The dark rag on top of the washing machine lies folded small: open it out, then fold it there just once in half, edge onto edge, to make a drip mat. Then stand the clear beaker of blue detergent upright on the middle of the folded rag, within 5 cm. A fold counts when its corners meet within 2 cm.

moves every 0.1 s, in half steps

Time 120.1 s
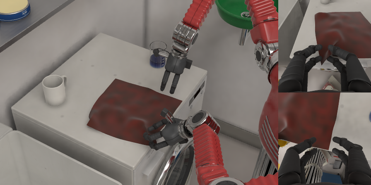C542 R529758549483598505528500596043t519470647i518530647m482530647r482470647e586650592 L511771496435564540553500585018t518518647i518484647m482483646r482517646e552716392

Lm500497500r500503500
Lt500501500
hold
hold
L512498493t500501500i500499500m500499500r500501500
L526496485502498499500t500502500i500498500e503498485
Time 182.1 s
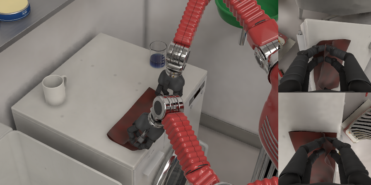C542 R528774543490599506585511448000t518496647i518507647m482508647r482493647e570671598 L499773493462590523423456547000t518507644i518497642m482493644r482507643e556738407

L502502499
hold
hold
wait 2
R504498499 L504496499
R506496498t501527483i500461472m500462473r500538473 L508496497t500479488i500528481m500531480r500470481
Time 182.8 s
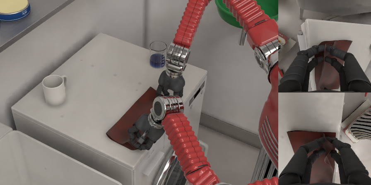C542 R528775543491599505585511448000t518496647i518507647m482508647r482493647e570671598 L500773493462590523423456547000t518507644i518497642m482493644r482507643e556738407

R508496497t501512493i500479488m500479488r500521488 L508496497t500485492i500521488m500523487r500477488
R508496497t500501498i500495497m500494497r500506497 L508496497t500497499i500503499m500507497r500494498
R508496497t500494500i500503499m500502499r500498499 L508496497t500509502i500488504m500492502r500508503
R509496495t501498500i500499499m500498499r500501499 L509496495t500507502i500488504m500493502r500508503
R511496494500500497500t501496500i500502499m500502499r500497499 L511496494t501510502i500484504m500489503r500512503
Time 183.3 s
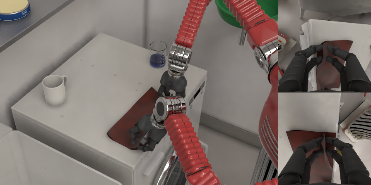C542 R530774542491599505585511448001t518491647i518509647m482509647r482492647e571671598 L502773491462590523423456547011t518514646i518487646m482487646r482513646e556738405

R514496492 L512496493t501503501i500493501m500495501r500505501
R519496488498500497500t500494500i500505500m500505500r500494500 L519496488t500503500i500496500m500495500r500504500
R526496485496500495500t500499500i500502500m500502500r500498500 L525496486m500498500
R528494483496500495500t500497500i500504500m500504500r500496500 L528496483t500502500i500498500m500497500r500502500
R526492485496500495500t500495500i500506500m500506500r500494500 L526496485t500502500r500502500
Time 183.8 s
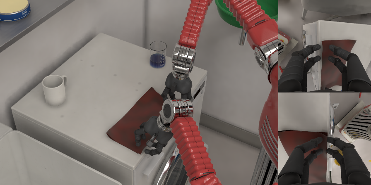C542 R535774538494600503585507448011t519486647i518513647m482513646r482487646e570670598 L507773488462590523423456547022t518519646i518481647m482481647r482519646e557740401

R519484488t500493500i500507500m500507500r500493500 L522490486
R515478490498500497500 L520484487501500502500
R509470493498500497500i500503500m500503500 L519476488504500505500
R508468494498500494500 L515474490502500506500
R506466495 L514472492502500506500
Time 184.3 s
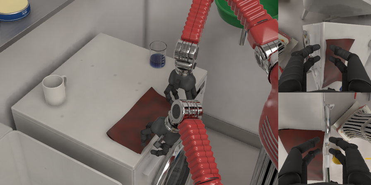C542 R539768536498600501585502448023t519480647i518520647m482519646r482480646e573669599 L511768485459588524425453546024t518520646i518480647m482480647r482520646e558740396

R506468495498500497500 L514472492504500505500
R506472495498500497500 L513478490502500503500
R505480496 L509484493501500502500
R502488499 L506490498
hold
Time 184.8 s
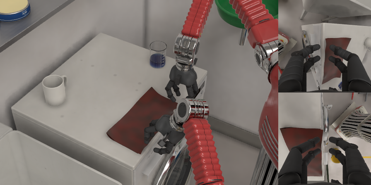C542 R539763535500600500585500448024t519480647i518520647m482520646r482480646e576667599 L513764483458587526426450545024t518520646i518480647m482480647r482520646e558739393

hold
hold
R491500495500490500500t500498500i500502500m500502500r500498500 L503492498
R480502488500476500500 L505484491t500502500i500498500m500498500r500502500
R467504480500462500500t500495500i500505500m500505500r500495500 L505474483
R459504476500450500500t500499500i500502500m500502500r500498500 L507466479
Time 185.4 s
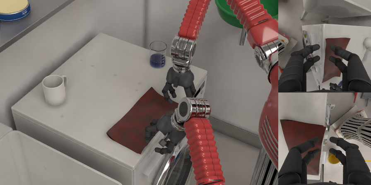C542 R535764533500600500592500462028t519478647i518522647m482522646r482478646e571666596 L514762482458587526426450545027t518521646i518479647m482479647r482521646e558738392

R455504475500446500500t500496500i500504500m500504500r500496500 L508464478t500501500i500499500m500499500r500501500
R453504473500444500500t500499500i500502500m500502500r500498500 L510464477t500502500i500498500m500498500r500502500
R453504473498446501500t500495500i500505500m500505500r500495500 L510464477
R453506473498446501500t500499500i500501500m500501500r500499500 L510464477i500498500r500502500
R456508476498444501500t500496500i500504500m500504500r500496500 L508464478t500501500m500498500
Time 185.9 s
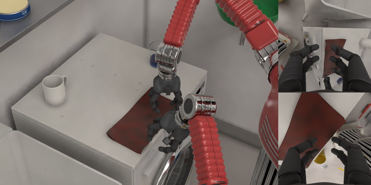C542 R523765526500600500600500510038t519473647i518527647m482527647r482473646e559665587 L516753476458587526426450545031t518524646i518477647m482477647r482523646e558734387

R460510478500444500500t500499500i500501500m500501500r500499500 L508464478t500502500i500498500r500502500
R462512481498446501500t500495500i500505500m500505500r500495500 L510464477m500498500
R466514483498448501500t500499500i500501500m500501500r500499500 L510464477i500498500r500502500
R472518487498452501500t500496500i500504500m500504500r500496500 L510464477t500501500m500498500
R478522492500462500500t500494500i500506500m500507500r500494500 L508464478t500502500i500498500r500502500
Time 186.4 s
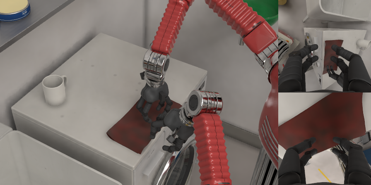C542 R513770521500600500584500554045t519469647i518530647m482530647r482470646e550667580 L518744470458587526426450545035t518526646i518474647m482474647r482526647e557730383

R486528495500478500500t500493500i500508500m500508500r500492500 L508464478m500498500
R495530497 L508464478e500470477
R500524500 L508472484t500501500i500499500r500501500e500472480
R503516500 L507478487r500501500
R503508500 L505488493
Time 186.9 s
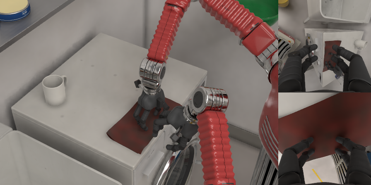C542 R511776520500600500578500562059t519463647i518538647m482538646r482462646e546670577 L520737465458587526426450545039t518528646i518473647m482472647r482527647e557725379

hold
hold
hold
R497502505500498500500
R489502509
R480502516500496500500r500499501
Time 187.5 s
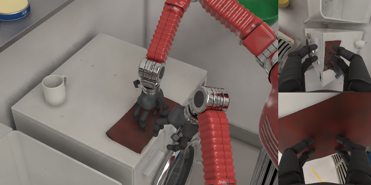C542 R510776520501600500577500563059t519463647i518538647m482538646r482463646e546670577 L520737465458587526426450545039t518528646i518472647m482472647r482528647e557724379

R475502520501496502500
R476502519501496502500r500498501
R481504515500496500500
Rm500500501
hold
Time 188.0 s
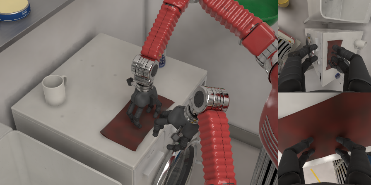C542 R505776524501600500575500566060t519463647i518538647m482538646r482462647e546672578 L520737465458587526426450545039t518528646i518472647m482472647r482528647e557724379

R500504503
Ri500500499
R500502503
R501492502
R502480503r500498500
R502464503i500500501r500499500
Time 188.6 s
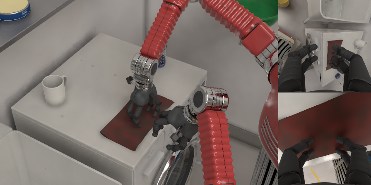C542 R505774524501600500575500566059t519463647i518538646m482538647r482461647e547671579 L520737465458587526426450545039t518528646i518472647m482472647r482528647e557725379

R502450506t500498500i500502501m500501500
R500446513t500497500m500502500r500499500
R500450520t500498500i500501500e528494526
R500460520t500498500i500502500m500502500r500498500
R502470516
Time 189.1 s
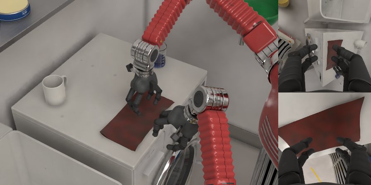C542 R505763528500600500575500566064t519460647i518540647m482540647r482460647e553668584 L520737465458587526426450545039t518528646i518472647m482472647r482528647e557725379

R502482509
hold
hold
hold
hold
Re500480487
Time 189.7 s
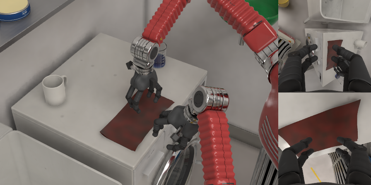C542 R505762528501600500575500566066t519459647i518541647m482540647r482459647e554668585 L520737465458587526426450545039t518528646i518472647m482472647r482528647e557724379

Re499460473
Re500446462
Re501448459
Re499454457
Re501454456
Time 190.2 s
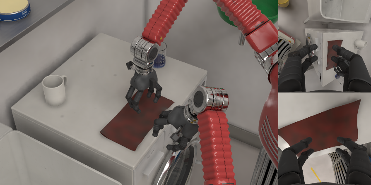C542 R505762528501600500575500566066t519459647i518541647m482540647r482459647e554657576 L520737465458587526426450545039t518528646i518472647m482472647r482528647e557725379

Re500466464
hold
hold
R501496504
R505490516502502503500t500498500i500501500m500502500r500499500e513504520
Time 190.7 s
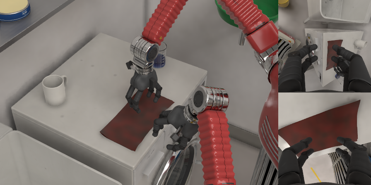C542 R505761529500600500575500566066t519459647i518541647m482540647r482459647e554652571 L520737465458587526426450545039t518528646i518472647m482472647r482528647e557725379

R512480534504504505500i500502500e528510542
R520468558508506507500t500496500i500504500m500504500r500496500e547518567
R522460574511508507500t500499500i500502500m500502500r500498500e560512567
R525456580512510509500t500496500i500504500m500505500r500495500
R525454580512510509500t500498500i500502500m500502500r500498500
